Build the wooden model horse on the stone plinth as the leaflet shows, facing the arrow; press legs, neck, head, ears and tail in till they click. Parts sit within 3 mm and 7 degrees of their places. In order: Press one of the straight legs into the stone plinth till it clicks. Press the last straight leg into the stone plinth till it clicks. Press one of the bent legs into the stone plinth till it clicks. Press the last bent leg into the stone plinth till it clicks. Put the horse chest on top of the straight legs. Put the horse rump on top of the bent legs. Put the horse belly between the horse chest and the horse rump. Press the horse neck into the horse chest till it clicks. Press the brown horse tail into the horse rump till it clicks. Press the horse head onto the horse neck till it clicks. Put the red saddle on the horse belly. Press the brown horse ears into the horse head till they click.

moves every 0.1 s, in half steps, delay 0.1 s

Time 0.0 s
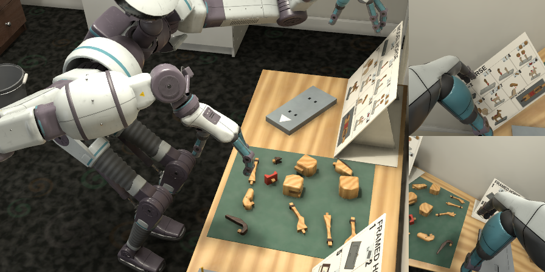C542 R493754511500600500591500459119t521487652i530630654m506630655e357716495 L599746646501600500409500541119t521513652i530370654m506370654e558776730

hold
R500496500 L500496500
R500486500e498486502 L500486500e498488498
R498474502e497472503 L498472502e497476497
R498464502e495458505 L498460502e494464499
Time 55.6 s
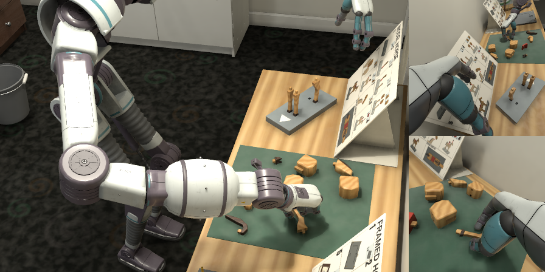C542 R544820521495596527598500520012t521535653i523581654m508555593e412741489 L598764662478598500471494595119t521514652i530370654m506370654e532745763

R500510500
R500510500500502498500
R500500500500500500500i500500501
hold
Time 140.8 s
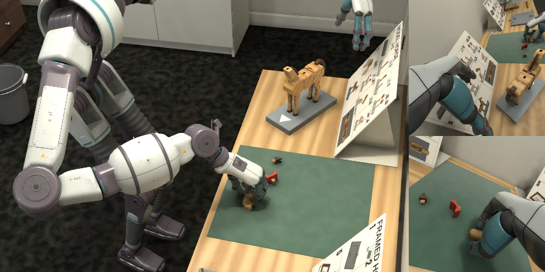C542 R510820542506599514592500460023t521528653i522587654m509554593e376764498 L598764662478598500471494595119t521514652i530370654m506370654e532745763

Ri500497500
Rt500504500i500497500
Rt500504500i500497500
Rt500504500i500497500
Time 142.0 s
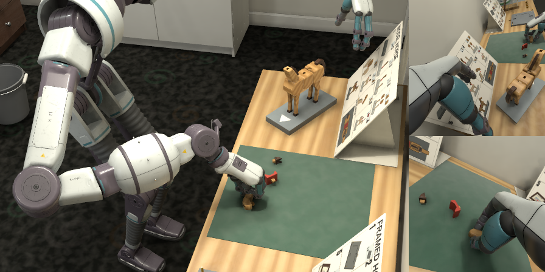C542 R510820542506599513592500460006t521539653i523577655m509554593e376764498 L598764662478598500471494595119t521514652i530370654m506370654e532745763

Rt501515495i502486495m500500497
Rt503526491i504477491m500499496
Rt503527490i504476490
Ri504476491m500500496
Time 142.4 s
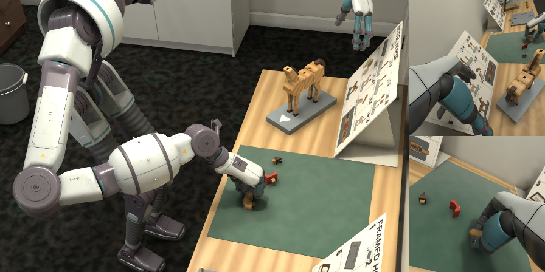C542 R510820542506599513592500460002t521542653i524575654m509554589e376764498 L598764662478598500471494595119t521514652i530370654m506370654e532745763

Rm500500496
Rm500500496
Rm500500496
hold
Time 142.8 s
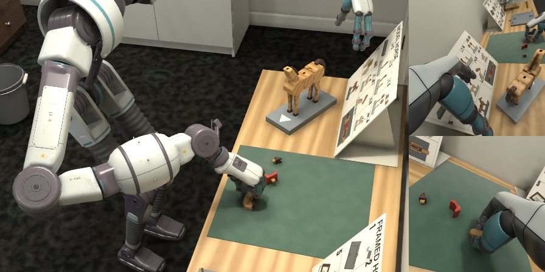C542 R510820542506599513592500460002t521542652i524576654m509554584e376764498 L598764662478598500471494595119t521514652i530370654m506370654e532745763

R500496500t504525491m500500496
R500492500
R500484498m500501497
R502476500498498502500
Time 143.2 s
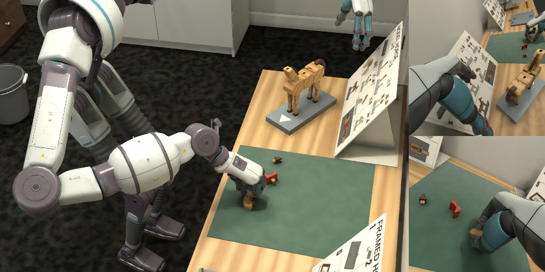C542 R510817542506599513592500460003t521542652i524576654m509555580e376763497 L598764662478598500471494595119t521514652i530370654m506370654e532745763

R506462511491490504500
R511452525482480506500e543494491
R518446541473472511500
R522446558468468516500
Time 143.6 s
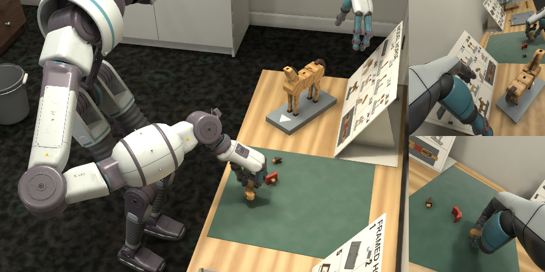C542 R513807548500600499597500475003t521542652i524576654m509555579e385763496 L598764662478598500471494595119t521514652i530370654m506370654e532745763

R525446573466464517500
R524448579464464517500
R521450582464464517500
R519450584462464516500e639506528
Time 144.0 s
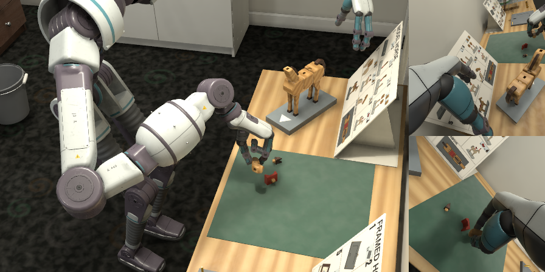C542 R516798561493597475600506497003t521542652i524576654m509555579e410768500 L598764662478598500471493595119t521514652i530370654m506370654e532745763

R516452585462464514500e640496533
R516454587462466514500
R514458587460466514500
R515458583460466514500
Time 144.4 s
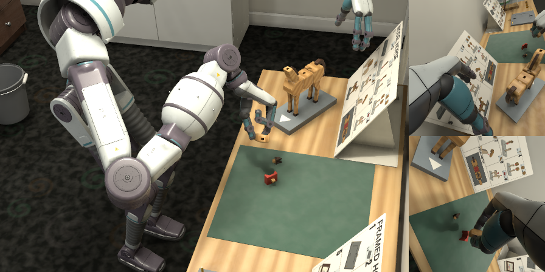C542 R519787578495584447596518519003t521542652i524576654m509555579e439767508 L598764662478598500471493595119t521514652i530370654m506370654e532745763

R511464572467470511500
R509470561474476509500e594464539
R507474555476478507500e591430524
R509474553474478507500e597392517
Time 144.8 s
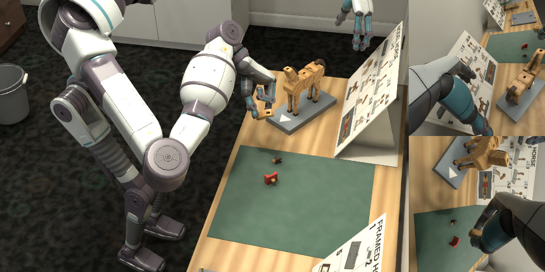C542 R522779592504568427589531534003t521542652i524576654m509555579e461758516 L598764662478598500471493595119t521514652i530370654m506370654e532745763

R508474555474476509500e599378524
R512472560474474509500e596378537
R512472566469470510500e594384555
R514468568465466509500e591384571
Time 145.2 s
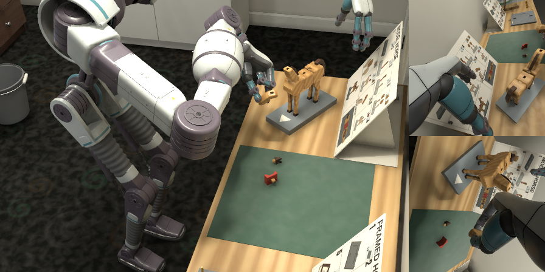C542 R525773605518550415579545543003t521542652i524576654m509555579e482732525 L599764662478598500471494595119t521514652i530370654m506370654e532745763

R516472569465464509500e583380579
R518476565465464509500e572372583
R520478560467464509500e557366586
R521486552470464508500e541376583
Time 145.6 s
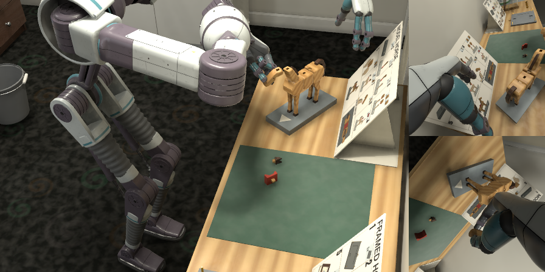C542 R529767616537530412565559547003t521542652i524576654m509555579e498705543 L599764662478597500471494595119t521514652i530370654m506370654e532745763

R522494540472466506500e527416565
R523504527476470507500e515456542
R522516513482476506500
R520520500487482505500
